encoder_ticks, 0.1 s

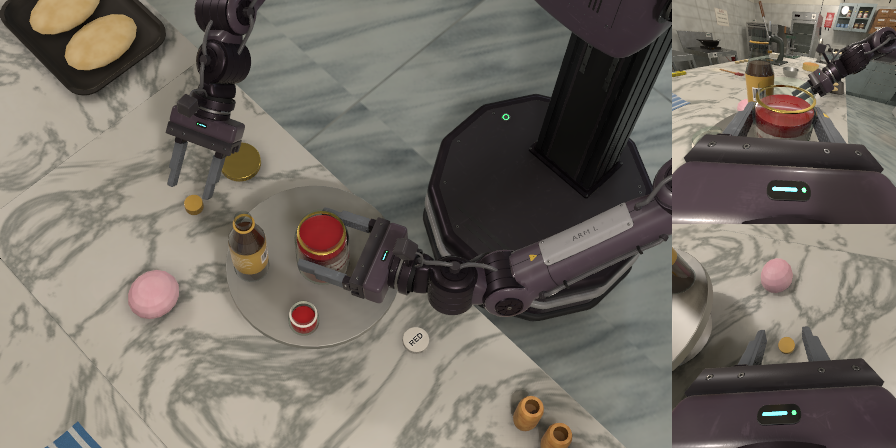R joints 61 40 -51 68 -48 -17 -112, 755 -231 70, 68 30 -67, 41 -91 0, 51. L joints 93 32 -126 69 33 26 -77, 701 15 163, 40 -91 -10, -91 -41 1, 79. Torso joints 685. Camera 1130 521 1579, -30 -32 -90, -73 69 -1
2744,2504,1472,2819,1496,1856,772,51,3108,2408,611,2835,2423,2342,1176,79,685

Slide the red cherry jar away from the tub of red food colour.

2744,2506,1473,2822,1495,1856,773,51,3109,2422,636,2880,2391,2322,1143,69,683
